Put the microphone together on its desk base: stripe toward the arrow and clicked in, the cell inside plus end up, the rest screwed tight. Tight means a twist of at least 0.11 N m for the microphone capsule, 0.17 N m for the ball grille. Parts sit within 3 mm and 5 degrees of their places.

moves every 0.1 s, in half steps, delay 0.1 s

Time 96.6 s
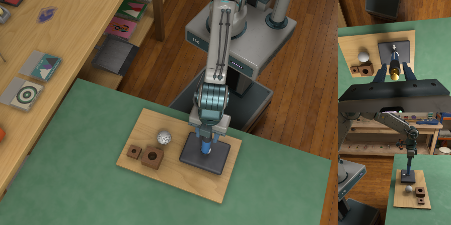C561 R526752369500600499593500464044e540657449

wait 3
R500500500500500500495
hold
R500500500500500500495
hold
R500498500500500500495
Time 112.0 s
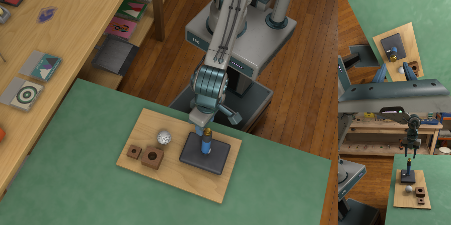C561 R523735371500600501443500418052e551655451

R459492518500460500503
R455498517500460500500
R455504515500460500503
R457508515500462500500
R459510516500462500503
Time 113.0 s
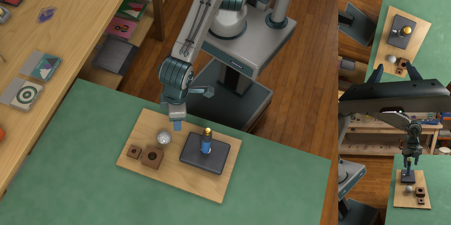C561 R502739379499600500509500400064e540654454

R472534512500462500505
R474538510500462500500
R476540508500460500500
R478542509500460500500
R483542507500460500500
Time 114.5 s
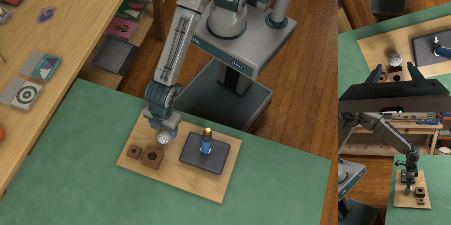C561 R492769383500600500587500451071e525662449

R500522500500482500500
R500516500500486500500
R500512500500492500500
R500506500500494500500
hold
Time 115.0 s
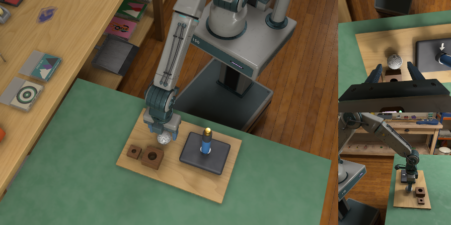C561 R492774383500600500593500462071e523664447

R500500500
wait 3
R500508502500500500503
R500518502500500500497
R500530502
R500534500500500500494
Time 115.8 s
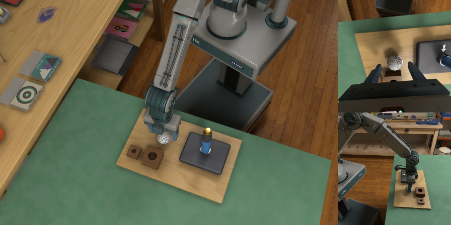C561 R492775383500600500593500464072e523665447

R500538500
R500536500
R500532500
R500524500
R500514498
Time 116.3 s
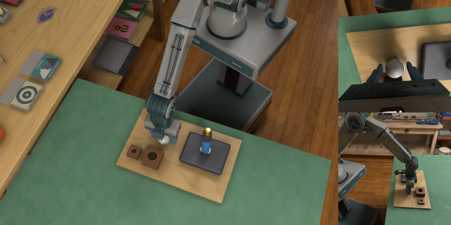C561 R492784383500600501593500464066e521669443

R500504500498500500503
R500500500
R500498502500500500496
hold
hold
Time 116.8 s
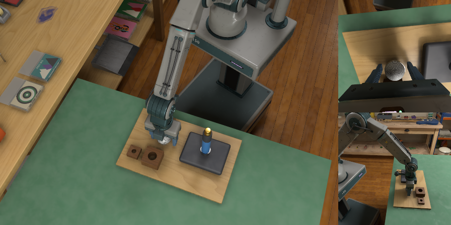C561 R491786383500600500593500464066e520669443

R500500500
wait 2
R500500500500500500460
R500500500500500500460
R500500500500500500460
R500500500500500500490
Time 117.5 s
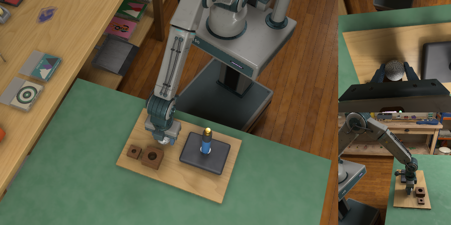C561 R492786383500600500593500464048e520669443

R500500500500500500490
R500500500500500500490
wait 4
R500496500
R500490500
R500482500
R500472500
R500460500
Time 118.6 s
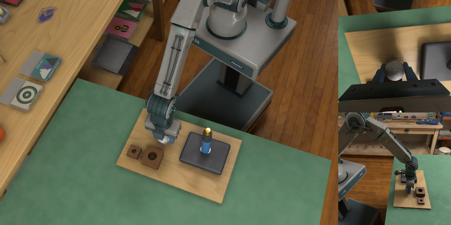C561 R492784383500600500593500464048e521669443

R500448500
R500440500
R500434498
R502428498
R506418499
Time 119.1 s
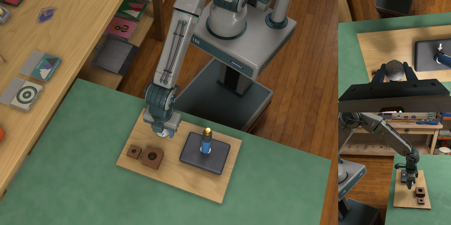C561 R492770383500600500593500464048e523663448

R513410496
R521408493
R528412488
R535414485
R543420485
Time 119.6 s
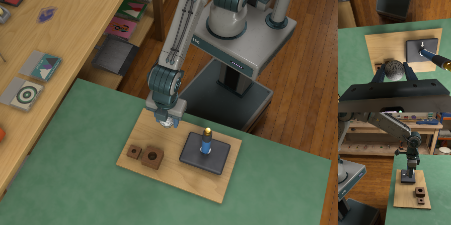C561 R496748381500600500593500464048e529656455

R551424482
R560432479
R567442474
R573458471
R578474470
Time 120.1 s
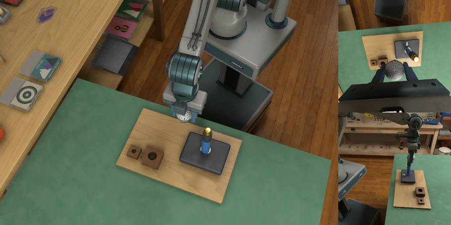C561 R511731376500600500593500463048e535653458

R571496473
R558514477
R539526484
R524532490
R511528496
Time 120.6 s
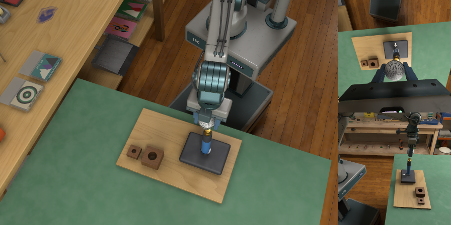C561 R525732370500600500593500464048e540654455

R504522499
R500514502
R500510502
hold
hold
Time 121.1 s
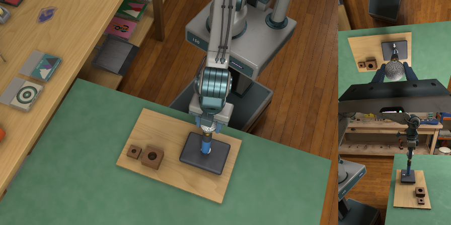C561 R526737370500600500593500464048e541654453

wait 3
R500502500
R502504500
R502506500
R500508500
R500510500
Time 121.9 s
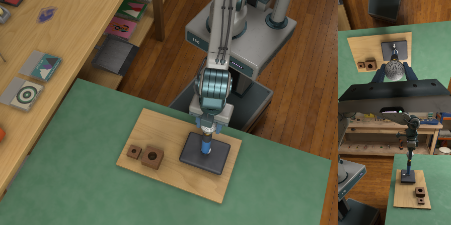C561 R526738370500600500593500464048e541655453

R498510500
R500508500
R500508500
R500508500
R500508500
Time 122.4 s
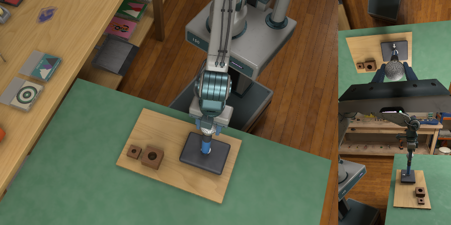C561 R526740370500600500593500464048e540655452

R500508502
R500506502
R500504502
R500504500
R500504500
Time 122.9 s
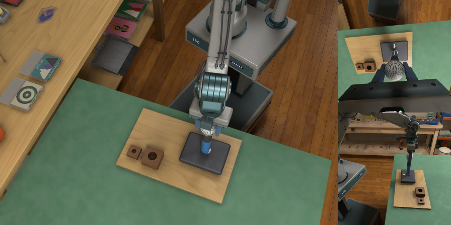C561 R526742370500600500593500464048e540655452

R500504500
R500504500
R500504500
hold
R500506500
R500500500
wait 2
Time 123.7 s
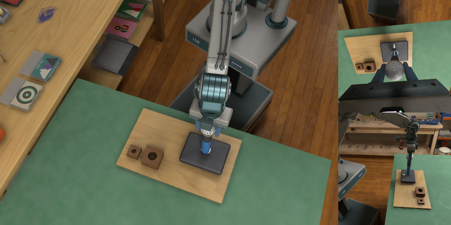C561 R526742370500600500593500464048e540655452

hold
hold
hold
R500500500500500500505
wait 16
R500500500500506500500
R500500500500518500500
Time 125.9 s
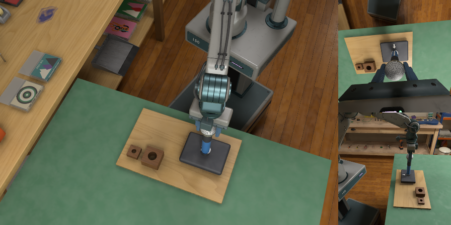C561 R526742370500600500593500464048e540655452

R500500500500530500500
R498500500500534500500
R500500500500534500500
R500500500500532500500
R500500502500534500500
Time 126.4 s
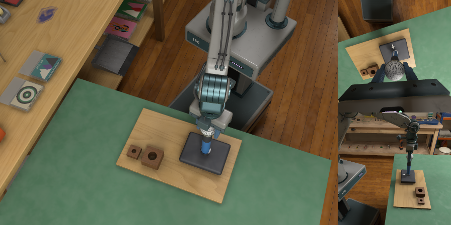C561 R526742370500600500583500444048e542656451

R500500502500534500500
R500500502500534500500
R500500500500532500500
R500500500500534500500
R500500500500534500500
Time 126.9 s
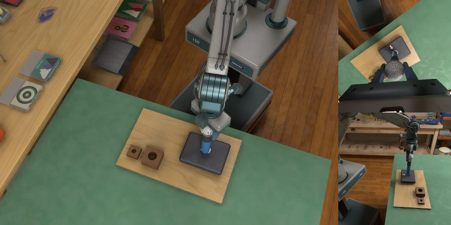C561 R526742370500600500563500422048e543655451

R500500500500534500500
R500500500500532500500
R500500500500532500500
R500500500500532500500
R498500500500534500500
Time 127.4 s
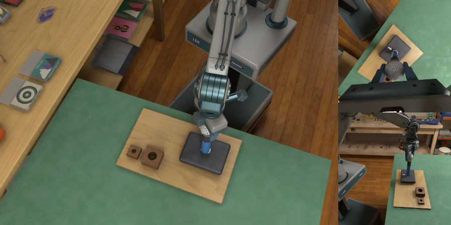C561 R526742370500600500538500408048e545655451

R498500502500534500500
R500500502500528500500
R500500502
hold
R500500500
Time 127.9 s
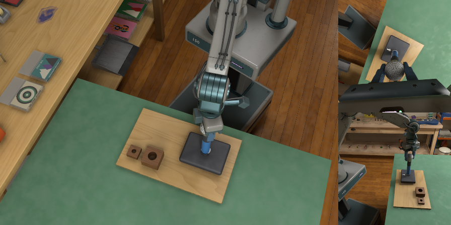C561 R526742370501600499515499401048e546655451

hold
R500500500500504502500
R500500500500528500500
R500500502500558500500
R500500502502576500500
R500500502502580500500
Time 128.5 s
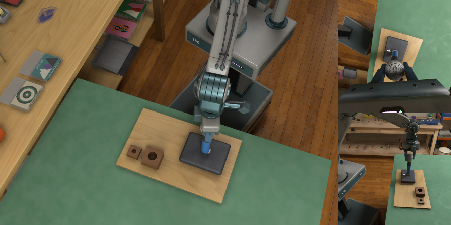C561 R526742369500600499490499401048e547655451

R500500502502580500500
R500500502500582500500
R500500502500582500500
R500500502500580500500
R500500500502580500500
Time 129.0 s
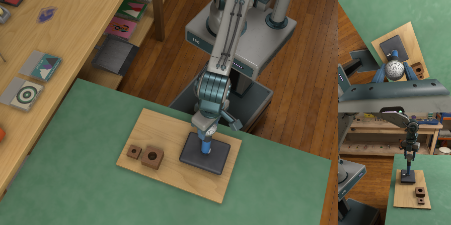C561 R526742370500600499428500431048e552656450

R500500500502580500500
R500500500500580500500
R500500502500580500500
R500500502500574500500
R500500500500568500500
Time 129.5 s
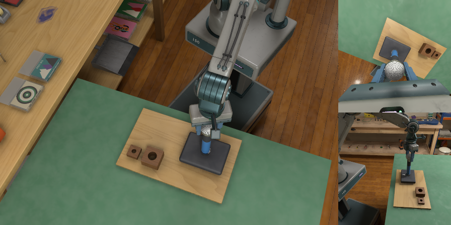C561 R526742370500600500400500493048e556657448

R500500500500564500500
R500500500500558500500
R500500500500536500500
R500500500500514502500
hold
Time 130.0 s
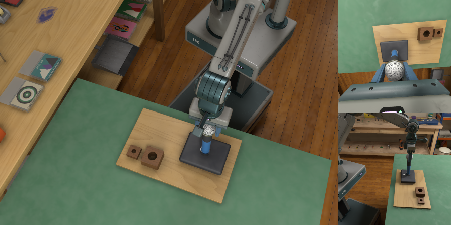C561 R526742370500600500407500536048e561659446

hold
R500500500500500500525
hold
hold
hold
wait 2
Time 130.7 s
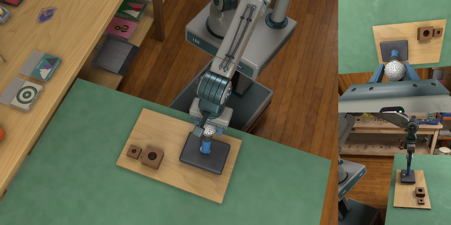C561 R526742370500600500407500536071e563659446

hold
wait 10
R500500500500494500500
R500500500500472500500
R498500500500448500500
R498498500500436500500
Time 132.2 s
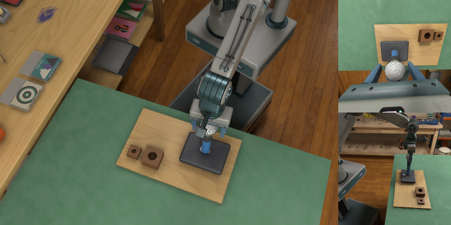C561 R526743370500600500403500525073e562659446

R498500500500432500500
R500500500500432500500
R500500500500434500500
R500498500500434500500
R500500500500434500500
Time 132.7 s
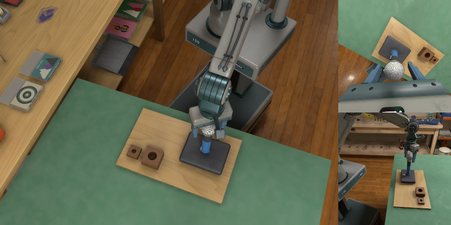C561 R526742369500600500405500468073e558658447

R500500502500434500500
R500500502500434500500
R500500502500434500500
R502500500500432500500
R500500500500432500500
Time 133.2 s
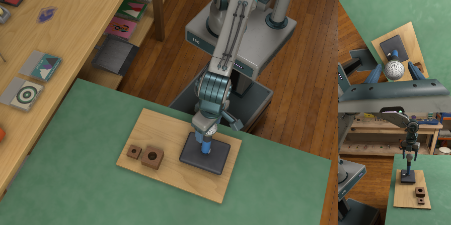C561 R526743370500600500438500421073e554656449

R500498500500434500500
R500500500500434500500
R500500498500434500500
R500500500500434498500
R498500500500434500500
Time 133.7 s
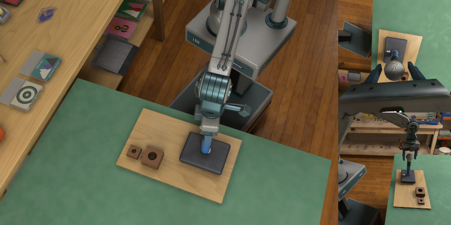C561 R527742369500600500492500400073e551656450

R500500500500434500500
R500500500500432500500
R500500500500432500500
R498500500500434500500
R500500500500434500500
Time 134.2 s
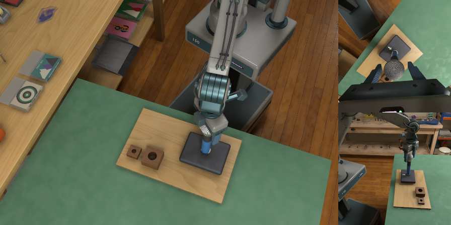C561 R527743369500600499549500413073e547655451

R502500500500434500500
R500500502500434500500
R500498502500434500500
R500498500500440500500
R500500500500460500500
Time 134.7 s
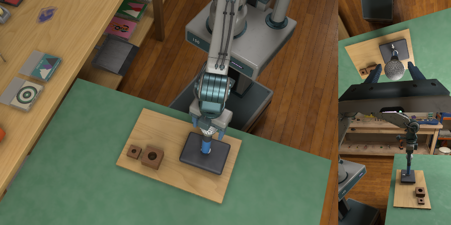C561 R527742370500600500588500453073e543655451

hold
hold
hold
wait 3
R500498500500500500495
hold
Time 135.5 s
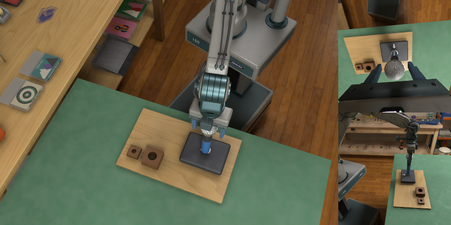C561 R526743370500600500593500464073e542655452

R500500500500500500495
hold
R500500500500500500495
hold
R500500500500500500495
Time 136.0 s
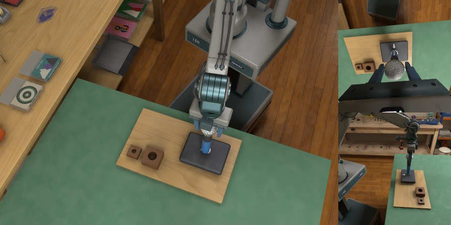C561 R527742370500600500593500464058e542655452

hold
R500500500500500500495
hold
R500500500500500500495
hold
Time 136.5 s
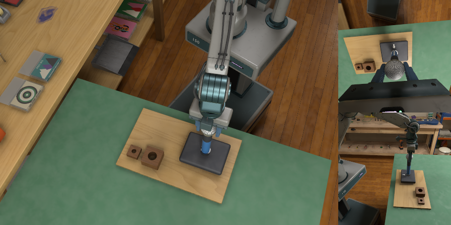C561 R527742370500600500593500464049e542655452

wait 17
R500500502500508500500
R500500502500536500500
R500500500500566500500
R500500500500584500500
R500500500500586500500
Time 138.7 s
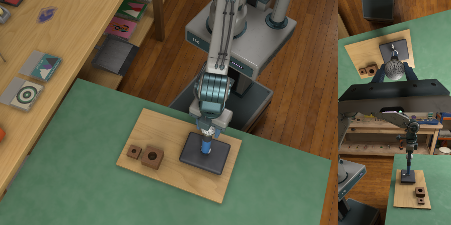C561 R527743370500600500583499444048e544655451

R500500500500586500500
R500500500502586500500
R498500500502588500500
R498500502500586500500
R498500502500586500500
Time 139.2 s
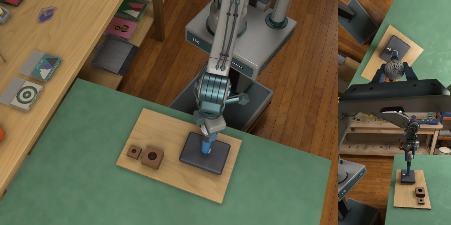C561 R527743369500600500522500402048e548656450

R500500502500586500500
R500500500502586500500
R500500500502586500500
R500500502502586500500
R500500502500586500500
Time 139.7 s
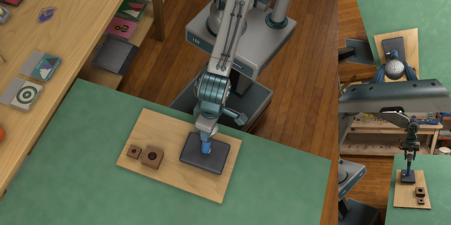C561 R526743369500600500450500413048e552656449

R500500502500586500500
R500500502500586500500
R500500500502586500500
R500500500500588500500
R500500500500588500500
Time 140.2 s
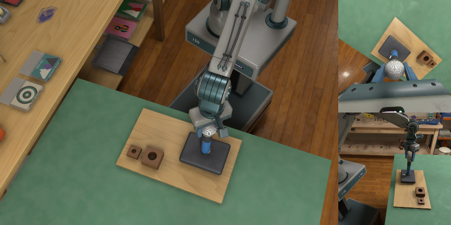C561 R526743369500600500404500470048e557657448

R500500502500586500500
R500500502500578500500
R500500502500550500500
hold
R500498500
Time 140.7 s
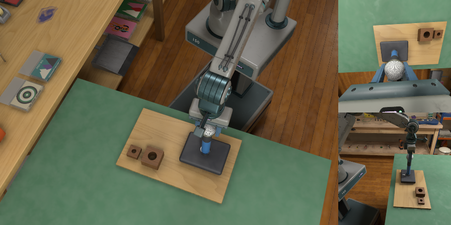C561 R526743370500600500407500536048e562659446

hold
R500500500500500500525
hold
hold
hold
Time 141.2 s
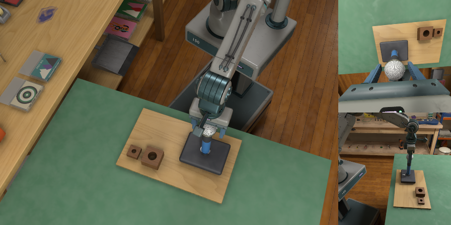C561 R526743370500600500407500537073e563659446

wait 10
R500500500500494500500
R500500500500472500500
R500500500500448500500
R498498500500436500500
R498500500500432500500
R500500500500432500500
